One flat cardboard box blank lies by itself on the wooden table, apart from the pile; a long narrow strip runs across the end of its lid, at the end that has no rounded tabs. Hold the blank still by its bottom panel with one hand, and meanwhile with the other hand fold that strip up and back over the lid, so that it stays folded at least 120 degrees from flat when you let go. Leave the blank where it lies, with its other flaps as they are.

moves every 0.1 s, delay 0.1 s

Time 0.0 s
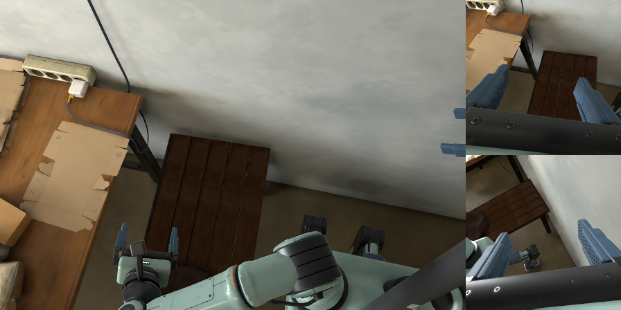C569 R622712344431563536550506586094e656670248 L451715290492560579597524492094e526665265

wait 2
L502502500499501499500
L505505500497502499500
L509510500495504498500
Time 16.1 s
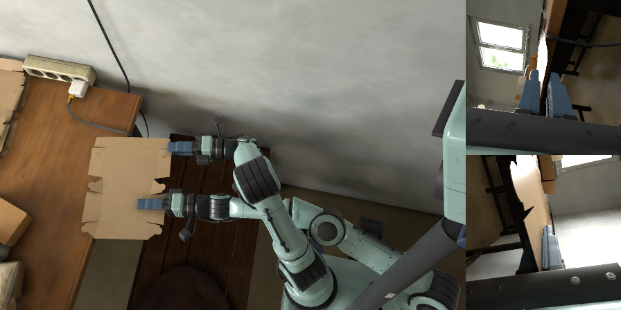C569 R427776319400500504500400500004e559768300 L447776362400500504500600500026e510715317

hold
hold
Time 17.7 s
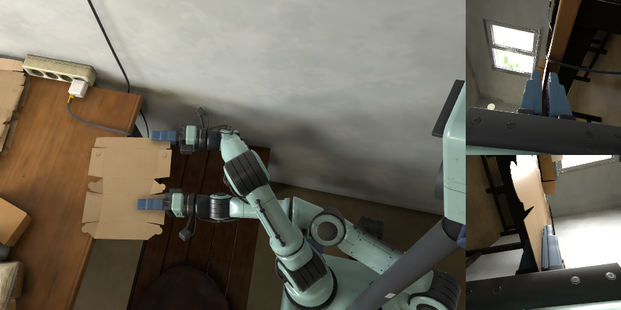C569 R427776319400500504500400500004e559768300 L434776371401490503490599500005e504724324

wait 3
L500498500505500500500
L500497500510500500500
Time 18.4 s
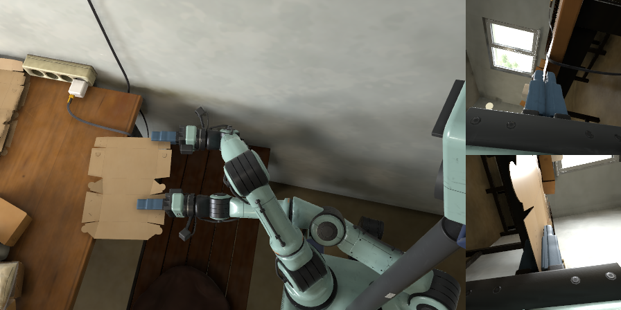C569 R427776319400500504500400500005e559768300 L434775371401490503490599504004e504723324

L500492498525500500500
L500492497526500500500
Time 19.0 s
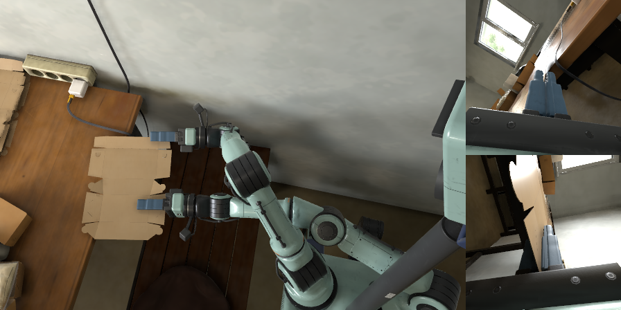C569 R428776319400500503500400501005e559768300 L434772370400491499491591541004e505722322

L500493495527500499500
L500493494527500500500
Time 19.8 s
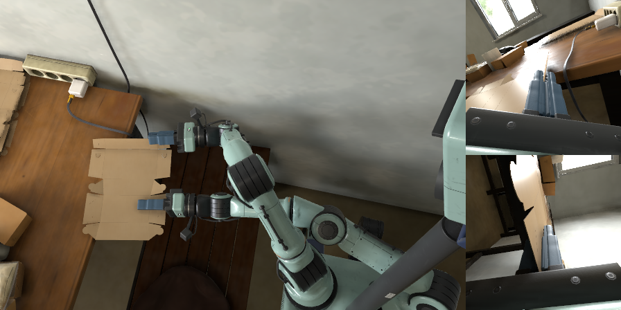C569 R428776319400500502500400500004e559768301 L434768367400495495493554584004e507718319

L500498492527499499500
L499498492527499499500
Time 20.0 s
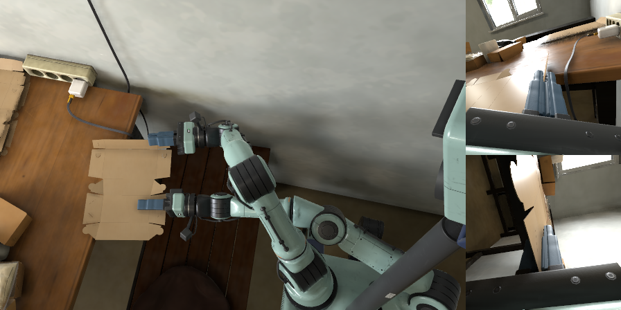C569 R428776319400500503500400500004e559768300 L434767365400496494493542591004e507717318

L499499492527499499500
L499500491527499499500
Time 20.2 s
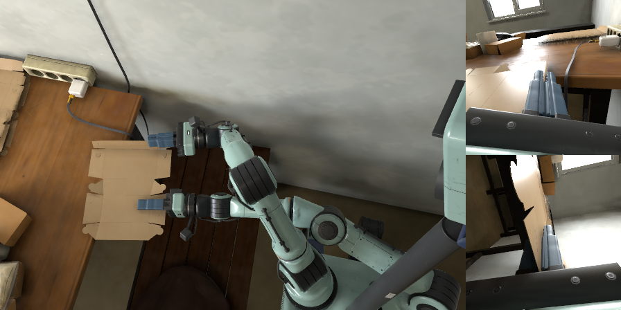C569 R428776319400500503500400500004e559768300 L434767364400497494493528596004e508716317

L499500491527500499500
L499501491527500499500
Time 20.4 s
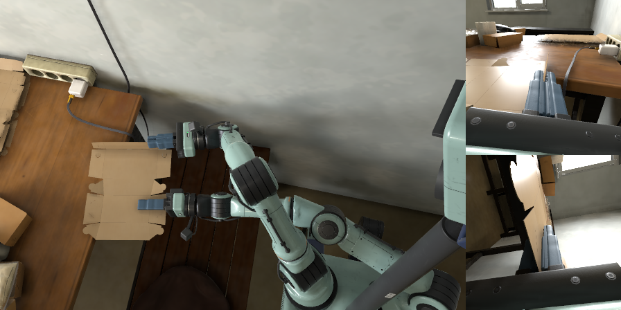C569 R428776319400500502500400500004e559767301 L434767363400498494493514599004e508715316

L499502491527500498500
L499503491527499498500
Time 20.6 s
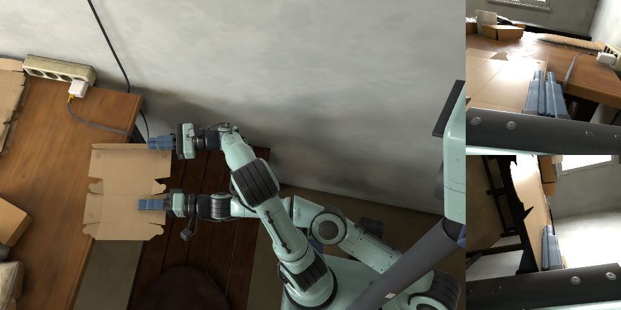C569 R428776319400500502500400500004e559768301 L434767361400499494494500600004e509714315

L499503491527499498500
L499504492527499498500
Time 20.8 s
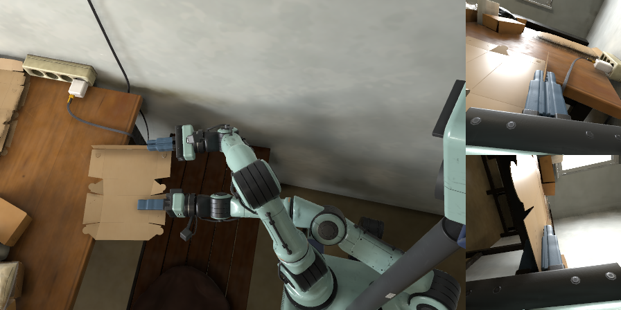C569 R428776319400500503500400500004e559768300 L434767360400501494494485599004e509713314

L499505492527499498500
L499505493526500498500
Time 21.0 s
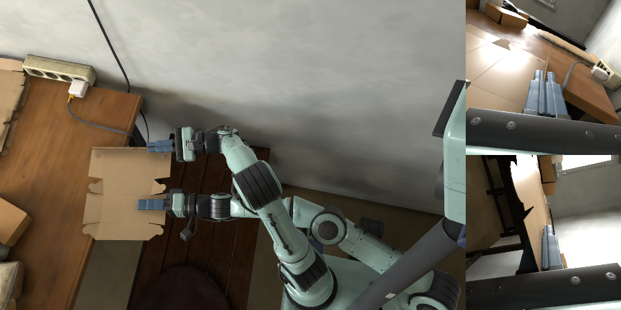C569 R428776319400500503500400500004e559768300 L434767359400502494494471596004e510712313

L499506493526500498500
L499506493526500498500
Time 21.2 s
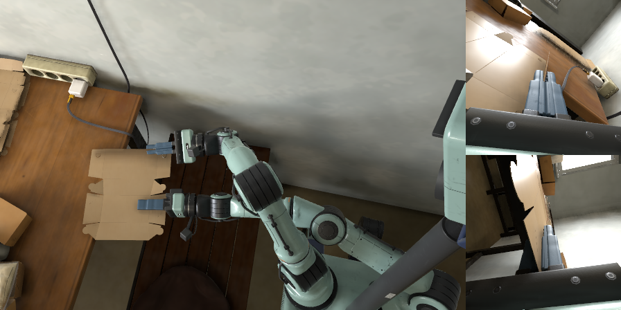C569 R428776319400500503500400500004e559768300 L434768357400504494493458590004e510711312

L499507494527500498500
L499508494527500498500
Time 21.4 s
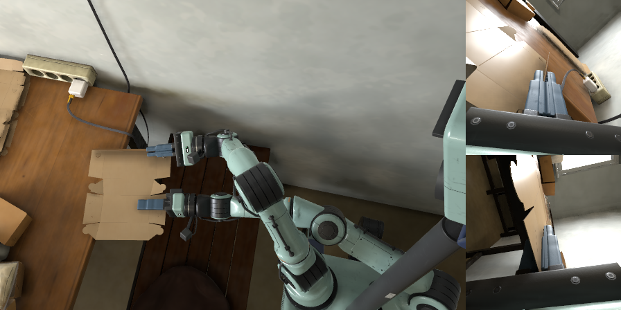C569 R428776319400500503500400500004e559768300 L434768356400505495493446584004e511711311

L499508495527500498500
L499508496526500498500
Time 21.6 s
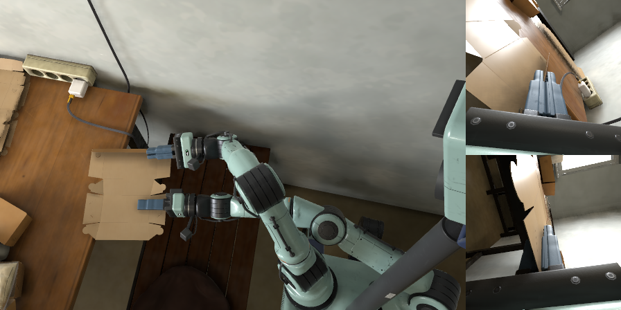C569 R428776319400500503500400500004e559768300 L434769355400506496493434575004e511710311

L499508497524500498500
L499507498519500498500
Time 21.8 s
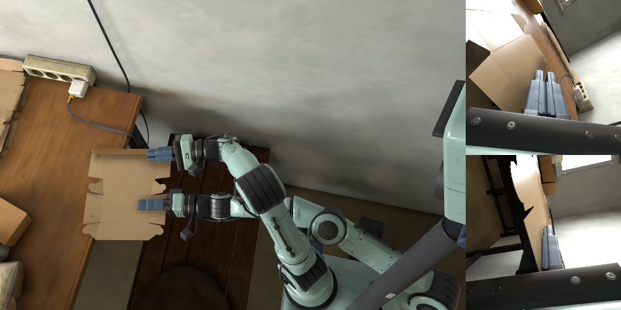C569 R428776319400500503500400500004e559768300 L434770354400507497493424565004e511710310

L499504500509500499500
L499501502498500499500
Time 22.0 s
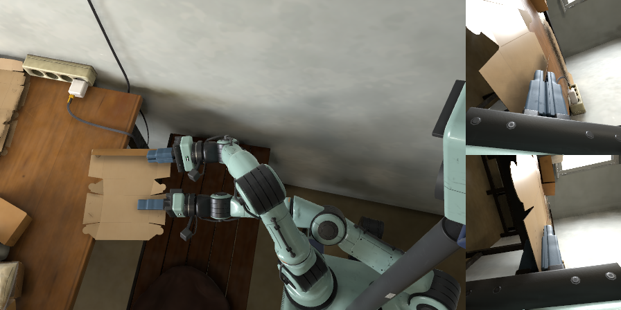C569 R428776319400500503500400500004e559768300 L434771353400508498492417555004e511710310

L499497504487500499500
L499496505480500499500
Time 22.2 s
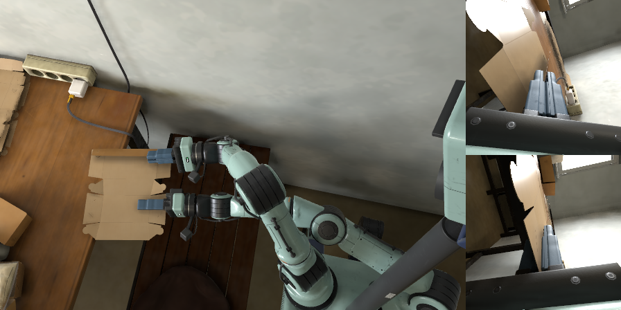C569 R428776319400500502500400500004e559768301 L434771353400508498492416553004e511710310

L499496505482500499500
hold
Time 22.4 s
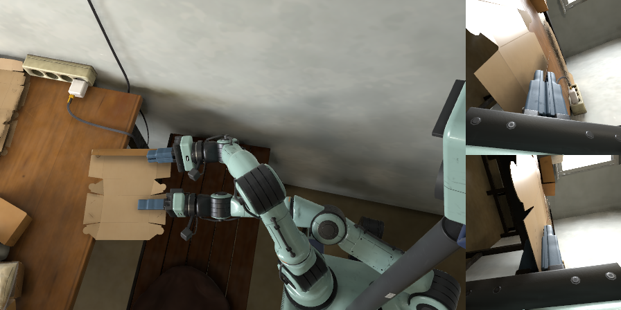C569 R428776319400500502500400500004e559767301 L434771354400508497492421561004e511710310

L499500502
hold
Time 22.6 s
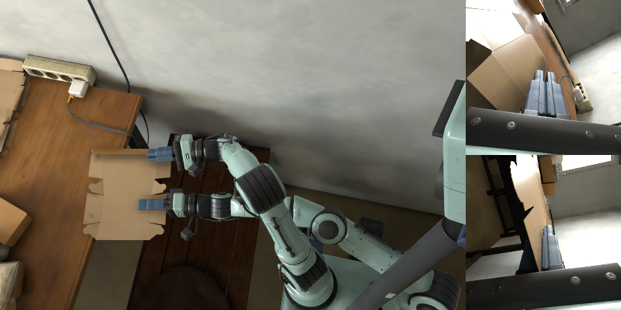C569 R428776319400500502500400500004e559767301 L434770354400507496492426567004e511710310

hold
R497500501500502500533
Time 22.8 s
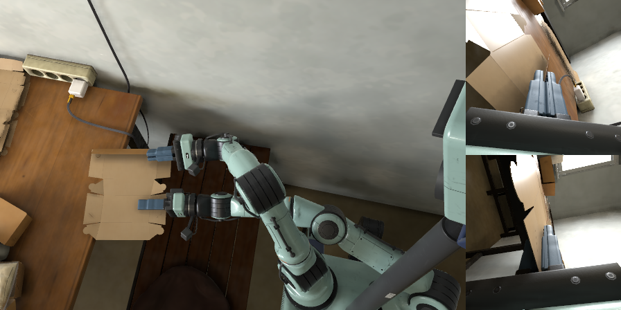C569 R428776319400500502500400500004e559767301 L434770354400507496492427568004e511710310

hold
hold
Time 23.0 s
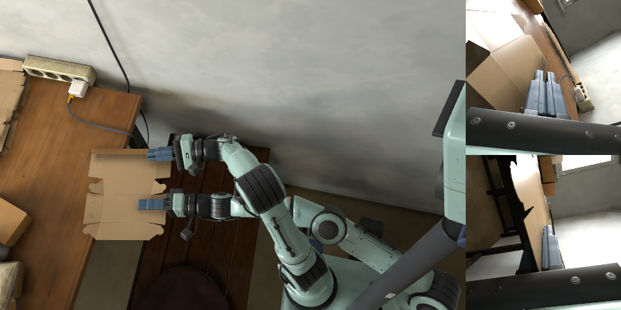C569 R428776319400500502500400500010e559767301 L434770354400507496492427568004e511710310

hold
L499501501
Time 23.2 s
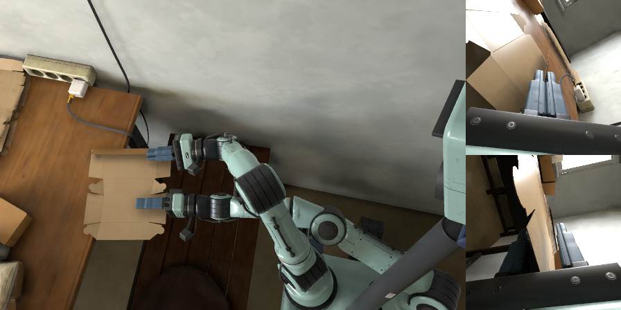C569 R428776319400500503500400500037e559768300 L434770355400507496492427568004e511710310

L493501501500502499500
R500500501 L485501502500504499500
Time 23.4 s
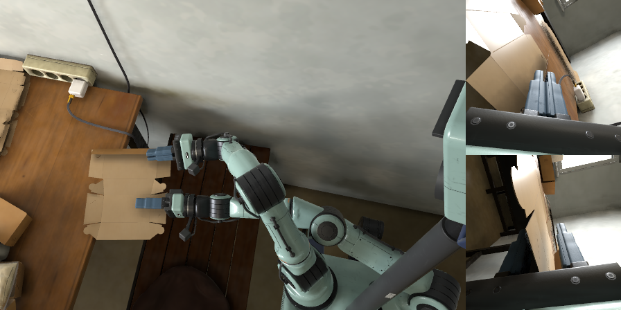C569 R427776319400500504500400500037e559768300 L434770355400507496492427568004e511710310

L474501503500506499500
L465501504499508499500
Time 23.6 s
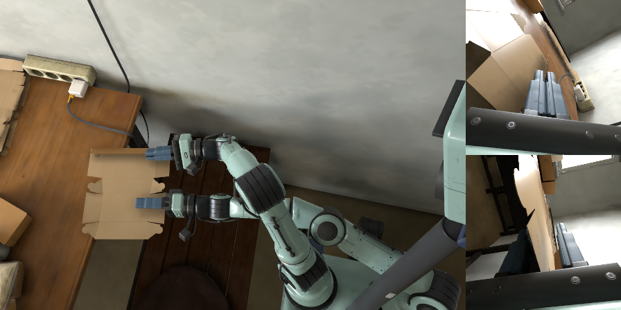C569 R427776319400500504500400500037e559768300 L432770355400507498493427568004e511710310

L459501505499509500500
L456501505499510500500
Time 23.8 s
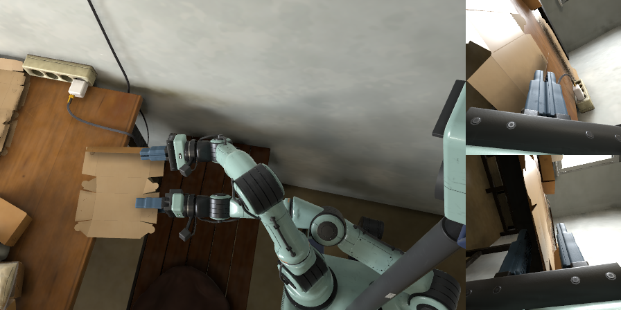C569 R427776319400500504500400500037e559768300 L428770356400507501495427568004e510711310

L456501506500511500500
L455501505500511499500
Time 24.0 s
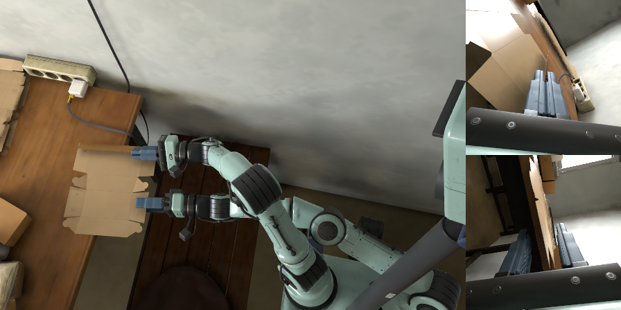C569 R428776319400500504500400500037e559768300 L421770357400507506499427569004e509711310

L456501506500511499500
L457500505500510499500
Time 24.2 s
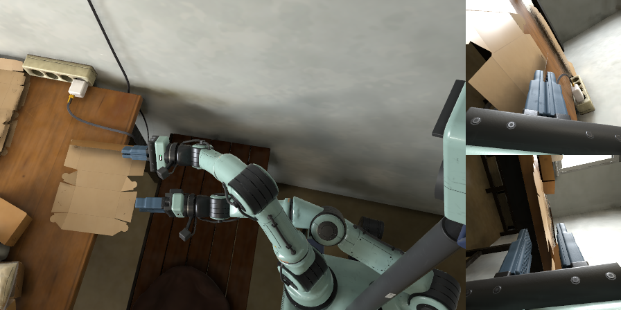C569 R428776319400500504500400500037e559768300 L414770358401507512503427569004e507713311

L464500504500508499500
L473500503499506500500
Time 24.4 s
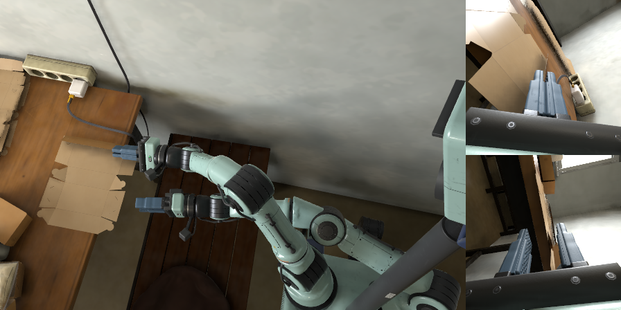C569 R428776319400500504500400500037e559768300 L407770359402507518507427568004e504714311

L484501502499504500500
hold
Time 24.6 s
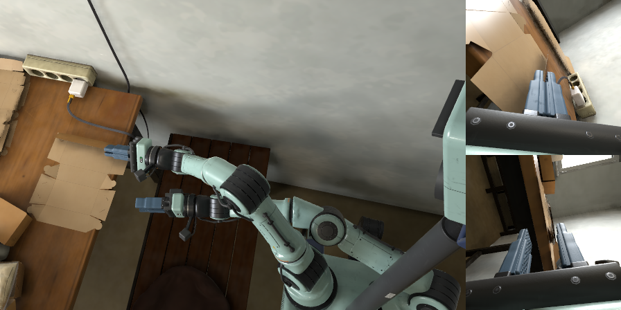C569 R427776319400500504500400500037e559768300 L402770359403508521509427568004e503715312

hold
L499501500
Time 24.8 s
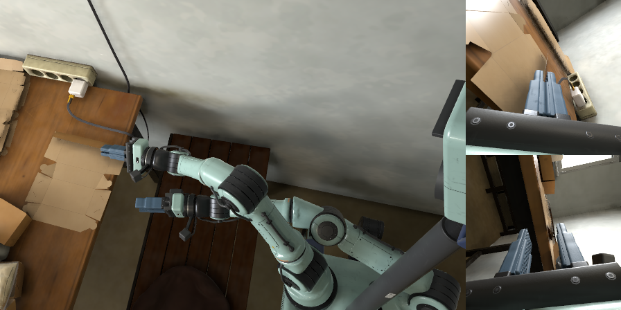C569 R428776319400500504500400500037e559768300 L400770359403507523511428568004e502716312

hold
hold
R505501501 L499499500500500499514
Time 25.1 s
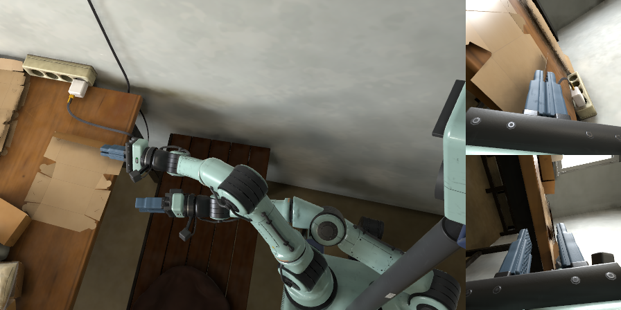C569 R428776319400500504500400500037e559768300 L400770359403507523511428568004e502716312

R511500500e515497520 L499497499500500499508
R518499500 L501495498
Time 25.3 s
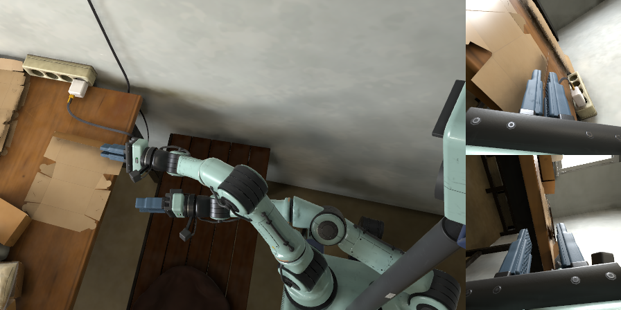C569 R428777319400500504500400500037e559768300 L400770360403507523511427568014e502716312

R522499498 L505493496
R525499498 L516491493
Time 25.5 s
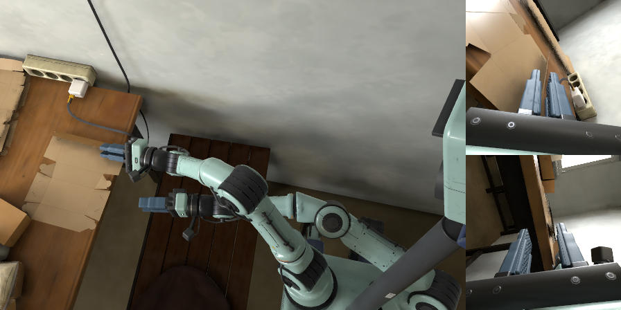C569 R431776319400500504500400501037e562767304 L400769359403508523510427568012e502716311

R527501500 L529489491
R527501501 L542486492
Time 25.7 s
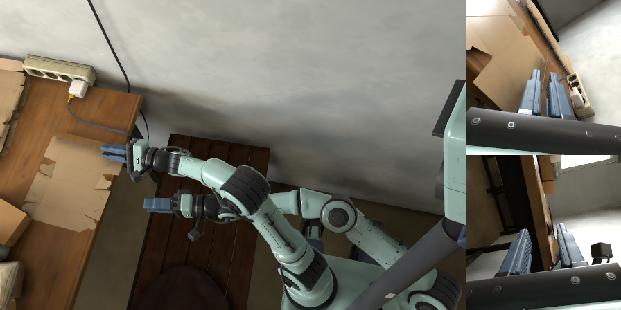C569 R434776318400500504500400500037e565763307 L402768358403508523510428568012e503714311

R527501501 L550482494500500500535
R523501500 L551478501
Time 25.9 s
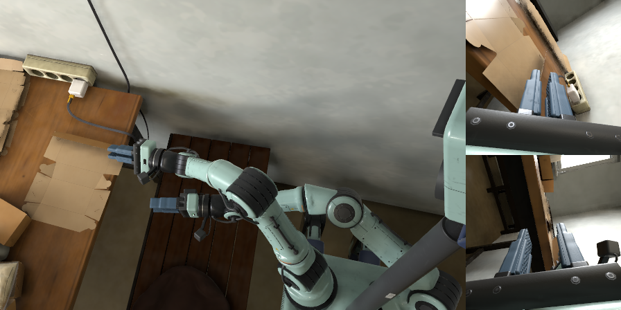C569 R439776319400500504500400500037e569758310 L409766357403508523510427568012e507711308

R520501500 L546477507
L532482509
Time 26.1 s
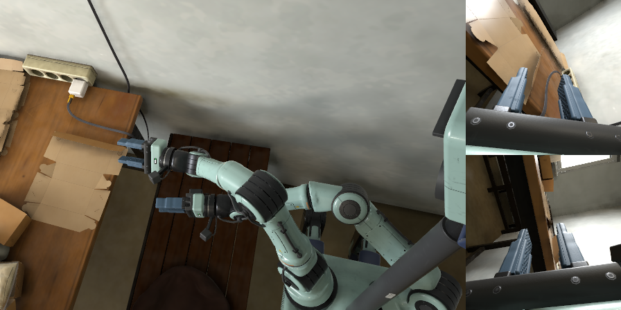C569 R443776319400500504500400500037e572755312 L417763356403508523510427568047e511707305

R507500500 L518490506
hold
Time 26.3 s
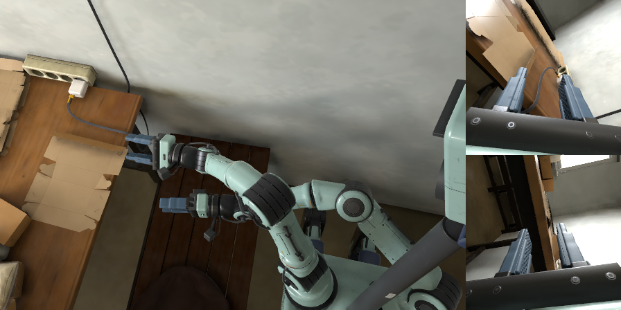C569 R445776318400500504500400500037e574753313 L422759358403508523510427568047e515705303

hold
hold
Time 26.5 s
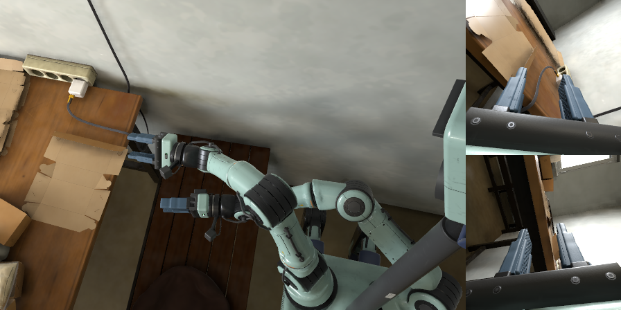C569 R445776318400500504500400500037e574752313 L423759358403508523510428568047e516704302

hold
hold
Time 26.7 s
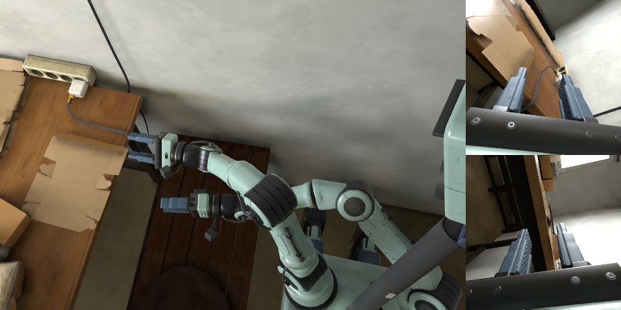C569 R445776319400500504500400500037e575752313 L423759358403508523510428568047e516704302

hold
hold
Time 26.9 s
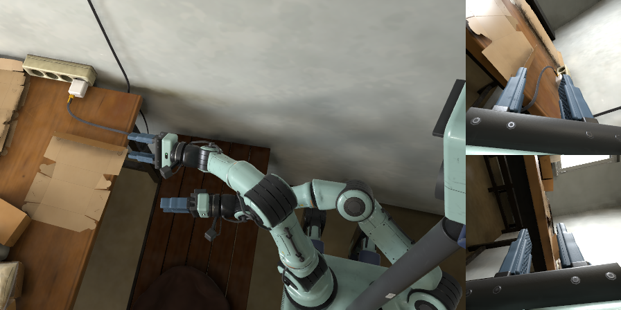C569 R445776319400500504500400500037e575752313 L423759358403508523510427568047e516704302

hold
hold
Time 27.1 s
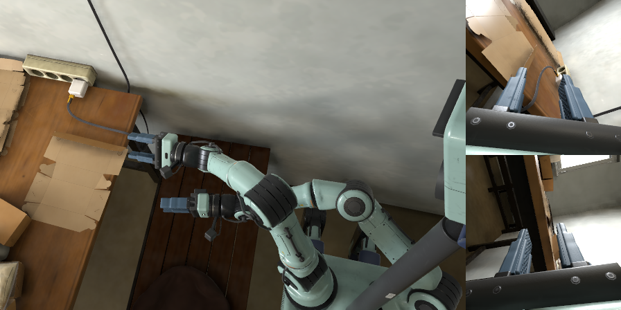C569 R445776319400500504500400500037e575752313 L423759358403508523510427568047e516704302

hold
hold
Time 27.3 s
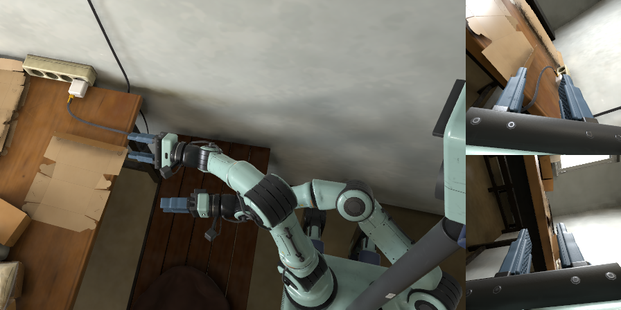C569 R445776319400500504500400500037e575752313 L423759358403508523510427568047e516704302

done
